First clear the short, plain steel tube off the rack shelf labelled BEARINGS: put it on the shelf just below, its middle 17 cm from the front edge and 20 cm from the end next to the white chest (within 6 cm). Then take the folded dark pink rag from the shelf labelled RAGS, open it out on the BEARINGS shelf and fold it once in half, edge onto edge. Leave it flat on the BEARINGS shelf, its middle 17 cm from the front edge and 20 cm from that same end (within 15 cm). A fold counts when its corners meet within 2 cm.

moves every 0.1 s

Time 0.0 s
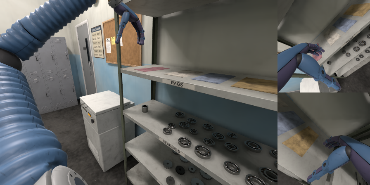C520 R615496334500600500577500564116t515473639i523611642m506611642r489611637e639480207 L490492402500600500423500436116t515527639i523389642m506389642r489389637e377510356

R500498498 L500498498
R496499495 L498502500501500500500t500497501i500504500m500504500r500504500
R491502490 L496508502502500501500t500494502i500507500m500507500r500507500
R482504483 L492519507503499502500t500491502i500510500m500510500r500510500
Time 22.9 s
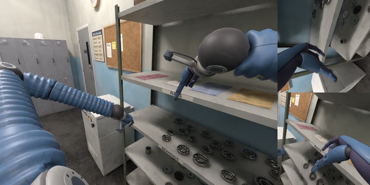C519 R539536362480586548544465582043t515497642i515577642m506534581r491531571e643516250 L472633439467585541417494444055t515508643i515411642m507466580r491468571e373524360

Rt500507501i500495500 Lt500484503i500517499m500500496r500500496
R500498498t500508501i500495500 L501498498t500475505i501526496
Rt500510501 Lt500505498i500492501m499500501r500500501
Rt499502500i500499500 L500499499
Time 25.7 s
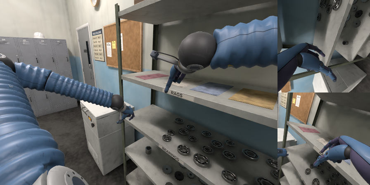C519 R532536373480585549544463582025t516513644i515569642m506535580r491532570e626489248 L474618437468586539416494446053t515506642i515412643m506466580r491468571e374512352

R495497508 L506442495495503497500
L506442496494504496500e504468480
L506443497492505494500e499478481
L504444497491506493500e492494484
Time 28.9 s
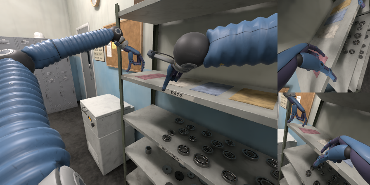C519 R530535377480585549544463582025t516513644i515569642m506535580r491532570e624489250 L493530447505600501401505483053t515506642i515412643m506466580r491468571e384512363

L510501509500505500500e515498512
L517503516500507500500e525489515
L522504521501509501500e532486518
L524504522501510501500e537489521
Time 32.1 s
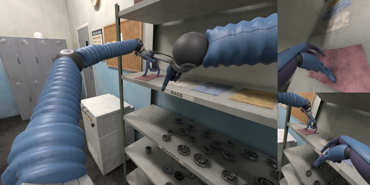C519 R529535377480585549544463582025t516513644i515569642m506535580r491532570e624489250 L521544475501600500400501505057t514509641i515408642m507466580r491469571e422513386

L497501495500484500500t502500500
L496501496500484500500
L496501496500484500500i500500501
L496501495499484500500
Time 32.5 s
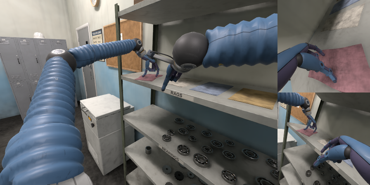C519 R529535377480585549544463582025t516513644i515569642m506535580r491532570e624489250 L520544474501600501401501485057t515509641i516408642m507466580r491469571e415512384

L497502495499484500500i499500500
L497502496500484500500t501500500i499500500
L497502496500484500500i499500500
L496501496500484501500
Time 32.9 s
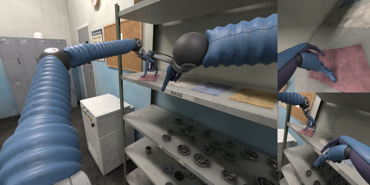C519 R529535377480585549544463582025t516513644i515569642m506535580r491532570e624489250 L519544473501600500407501463056t515509641i515409642m507466580r491469571e410511381

L496501495500484501500
L497502495500484500500
L497502495500484500500
L496502496500484500500i500501500
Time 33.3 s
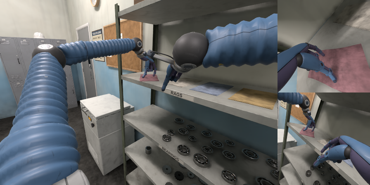C519 R529535377480585549544463582025t516513644i515569642m506535580r491532570e624489250 L518544472501600500418501443056t515508641i515409642m507466580r491469571e408507377

L496502496500484501500e500486492
L497501496500484501500t500499501e503483492
L497501496500484500500e503484492
L497502495500484500500
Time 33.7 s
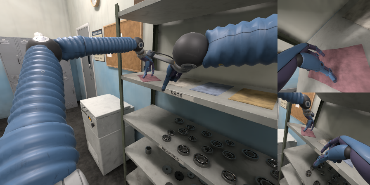C519 R529535377480585549544463582025t516513644i515569642m506535580r491532570e624489250 L517544471501600500435500424055t515508642i515410642m507466580r491469571e408500373

L497502494500484500500
L497502492500485500500
L498502489500485500500i500499501
L499502485500486500500t502500500
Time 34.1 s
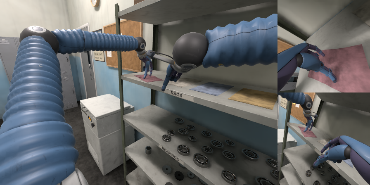C519 R529535377480585549544463582025t516513644i515569642m506535580r491532570e624489250 L516544469501600500453500412056t514508642i515409642m507466580r491469571e409492368

L500502480500486501500
L501502476500487501500t501499501i500503500
L502502476500488500500t500493502i500510499m500500497r500500497e507480487
L501502479500490500500t500487503i501516499m500500496r500500496
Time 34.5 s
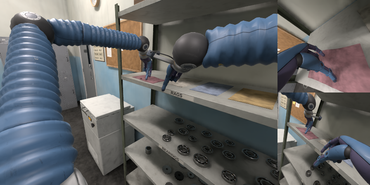C519 R529535377480585549544463582025t516513644i515569642m506535580r491532570e624489250 L516544462500600500468501405055t515507642i515409642m507466580r491469570e411483362

L501502485500492500500m500500496r500500496
L501503490500495500500i500505500m500500496r500499496
Lt502492501i500504500m500500496r500499496
Lt502495500i500502500m500500496r500499496
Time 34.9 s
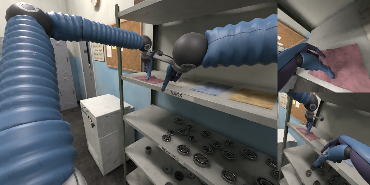C519 R529535378480585549544463582025t516513644i515569642m506535580r491532570e624489251 L517544457500600500477500403038t513497644i515424642m507465574r491468564e412479360

L499503498i500501500m500500496r500499497
Lm500500498r500499500
Lt501496501m500500501r500500502
Lm500501503r500501503
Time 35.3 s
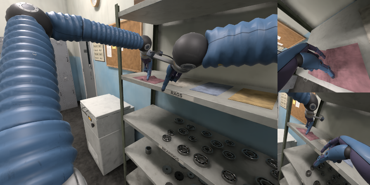C519 R529535378480585549544463582025t516513644i515569642m506535580r491532570e624489251 L517544457500600499477499403037t514497643i515425642m507465572r491467562e412479359

Li500499500m500501503r500501504
L498502497t501497500m500501504
L497502496501499500500r500500503
L497501496501498500500t501498500m500501503
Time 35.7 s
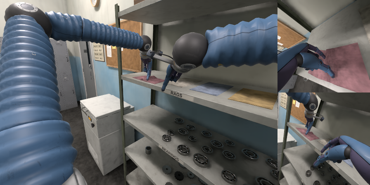C519 R529535378480585549544463582025t516513644i515569642m506535580r491532570e624489251 L516544456500600500477500403036t514495643i515424642m506465575r491468567e412479359

L497499496m500501503
L497495496r500501501
L498491497
L499486497501501500500t499503500i500497501m500500503r500501503
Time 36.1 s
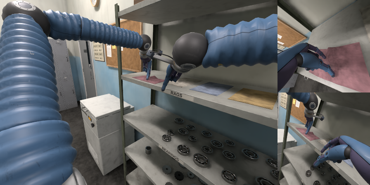C519 R529535377480585549544463582025t516513644i515569642m506535580r491532570e624489250 L515543456500600500479500402034t516494644i515424642m506465577r491468568e411478358

L499483497500504500500t499497500i500502500r500500502
L498486496500508500500t499493500i499506500
L497491497500512500500t500490501i500510500
L497495497500516500500t499495501i500505499
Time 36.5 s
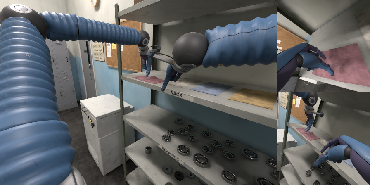C519 R529535377480585549544463582025t516513644i515569642m506535580r491532570e624489250 L515538455500600500468500405027t516489644i515429642m506464579r491469570e407481359

L497497497500519500500t499499500i501500500
L497498497500519500500t499497500i500501501e485529514
L497498497500519500500t499498500i500502500r500500499
L498498496500519500500t499500500i499500500r500500501
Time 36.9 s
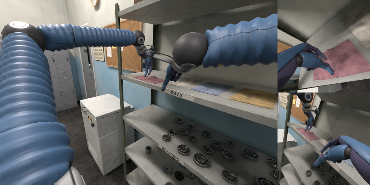C519 R529535377480585549544463582025t516513644i515569642m506535580r491532570e624489250 L514538455499600500443500418024t516487644i515432642m506464579r491469570e401492363

L498497495500519500500t499497500i500501500r500500501
L497497496500519500500t499497500i500503499r500500499
L497498496500519500500t499500500i500501500r500500499
L497499496500519501500t499498500
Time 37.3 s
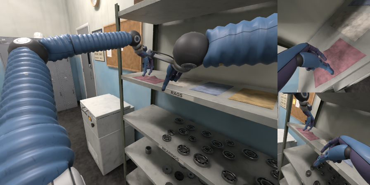C519 R529535377480585549544463582025t516513644i515569642m506535580r491532570e624489250 L513538454499600500422500437023t516487644i515434642m506464579r491469570e396504368

L497498497500519501500t499497500i500502500
L497498496499519500500t499500500i500501500r500500501
L497498496499519500500t499498500
L497497496500519500500t499496500i500503499m500501500r500500499
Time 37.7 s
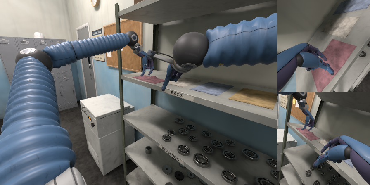C519 R529535377480585549544463582025t516513644i515569642m506535580r491532570e624489250 L512538453499600500409499459023t516487644i515434642m506464579r491469570e396512373

L497497496500519500500t499500500i500499500m500501501r499500500
L497498496500519500500t499498500r500500501
L497499496500519501500r500500501
L497498496500519501500
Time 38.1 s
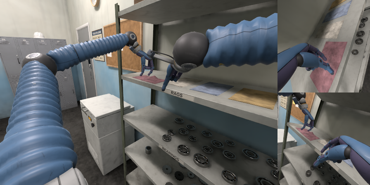C519 R530535377480585549544463582025t516513644i515569642m506535580r491532570e624489250 L510538452498600501401498490022t516486644i515433642m506464579r491469571e398516376

L497497496499519501500
L497498496499519500500
L497498496500519500500
L497498496500519501500
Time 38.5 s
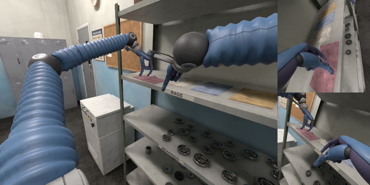C519 R530535377480585549544463582025t516513644i515569642m506535580r491532570e624489250 L509538451498600501402498518022t516486644i515433642m506464579r491469571e402517378

L497497496500519501500
L497498496500519501500
L497498497500519500500
L497498496500519500500
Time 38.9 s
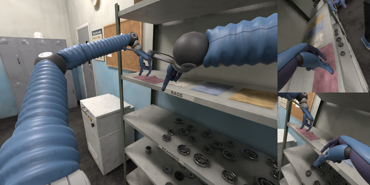C519 R529535377480585549544463582025t516513644i515569642m506535580r491532570e624489250 L508537451498600502411497545022t516486644i515433642m506464579r491469571e406515380

L497500496500517501500
L498503497500514501500
L499505497500510501500
L499505497500505500500
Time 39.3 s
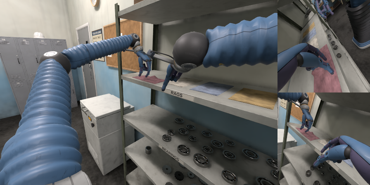C519 R529535377480585549544463582025t516513644i515569642m506535580r491532570e624489250 L507539450498600503422497562022t516486644i515433642m506464579r491469571e410514382

L499504498500502500500
hold
L500499498
hold
hold
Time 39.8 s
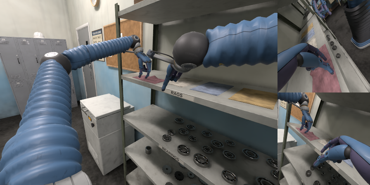C519 R529535377480585549544463582025t516513644i515569642m506535580r491532570e624489250 L507541450498600502424497565022t516486644i515433642m506464579r491469571e410515382

hold
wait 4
L502499496
L505499493
L509499489
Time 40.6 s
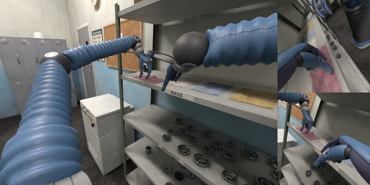C519 R529535377480585549544463582025t516513644i515569642m506535580r491532570e624489250 L508541449498600502424497565022t516486644i515433642m506464579r491469571e410515382

L511500487
L511502487
L509503489e503497501
L505503493499500500500e503498501
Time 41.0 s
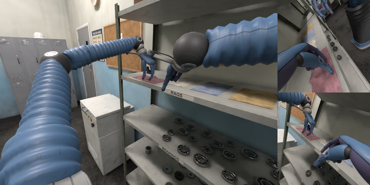C519 R529535377480585549544463582025t516513644i515569642m506535580r491532570e624489250 L512543445497600502424496565022t516486644i515433642m506464579r491469571e410515382

L502502496
hold
Li500501500
Lt499490501i501509498m501502499r500500498
Lt500479501i502519494m501501497r500500496
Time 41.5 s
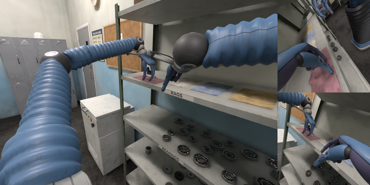C519 R529535377480585549544463582025t516513644i515569642m506535580r491532570e624489250 L513544445497600502424497565020t516485644i515436641m506464579r491469570e410514382

Lt501467499i503526489m500500496
Lt500469498i502520492m500500496r500500496
Lt498508499i498486507m500503503r500500503
Lt498508499i498489507
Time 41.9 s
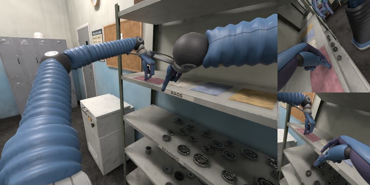C519 R529535377480585549544463582025t516513644i515569642m506535580r491532570e624489250 L513544445497600502424497565000t517467645i517452637m506463577r491469567e410514382

Lt498504499i498494505
L499500498t498497499i499502501
L499500498i499505500
Lt499495500i500506500
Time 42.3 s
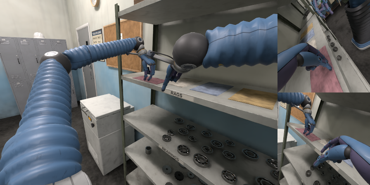C519 R529535377480585549544463582025t516513644i515569642m506535580r491532570e624489250 L513544445498600502424497565002t516473644i515445642m506465579r491469570e410514382

Lt499495500i500506500
Li500506500
Li500507499
Li501507499
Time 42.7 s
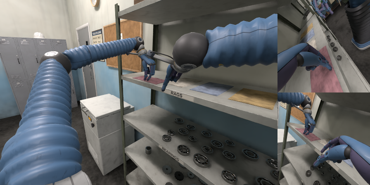C519 R529535377480585549544463582025t516513644i515569642m506535580r491532570e624489250 L513544445498600502424497565000t516472644i515452643m506465579r491469570e410514382

Li501506499
Li500504500
Lt499497500i500503499
Lt500484499i503513493m500501499r500500498
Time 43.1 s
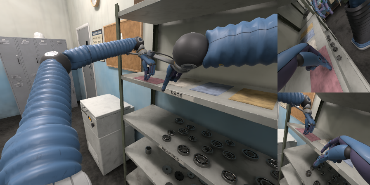C519 R529535377480585549544463582025t516513644i515569642m506535580r491532570e624489250 L513544445497600502424497565000t516472644i515458642m506465579r491469570e410514382

Lt501472497i505522487m500500496r500500496
Lt501467495i504525484
Lt501468495i504525484m501500496r500499496
Lt501468495i505526484m501500496r500499496
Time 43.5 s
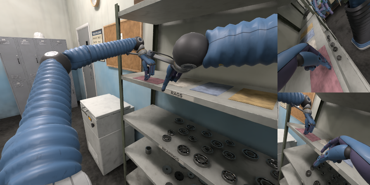C519 R529535377480585549544463582025t516513644i515569642m506535580r491532570e624489250 L513544445497600502424497565000t516469644i516459641m506464576r491468566e410514382

hold
Lr500499497
L500498498t502468495i506527483m500500496r500499497
Lr500499497
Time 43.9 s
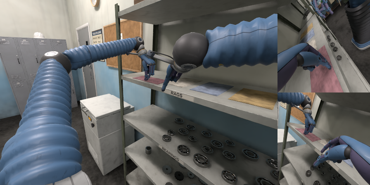C519 R529535377480585549544463582025t516513644i515569642m506535580r491532570e624489250 L513544445497600502424497565000t516469644i516459642m506463576r491467561e410514382

Lr500499497
Lm501500496r500499498
Lr500498498
hold
L500497498m500500496
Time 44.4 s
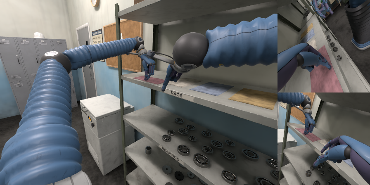C519 R529535377480585549544463582025t516513644i515569642m506535580r491532570e624489250 L513544445498600502424497565000t516468644i516459642m506463575r491464557e410514382

L500496498t501470496i505525485m500500497r500500501
L499495498t500484499i502511492m500501499r500502504
L499495498t500504501i500488499m500501502r500504508
L499495498501500500500t499515500i499476500m500503506r500502507
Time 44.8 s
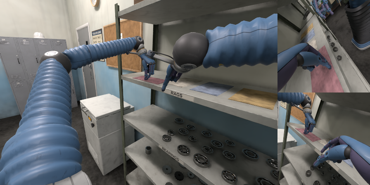C519 R529535377480585549544463582025t516513644i515569642m506535580r491532570e624489250 L513543445498600502424497565000t516468645i515455641m506463576r491467562e410514382

L499496499t499516500i500479501r500501507
L499497499501500501500i500486501r500501506
L499498499
L499498499
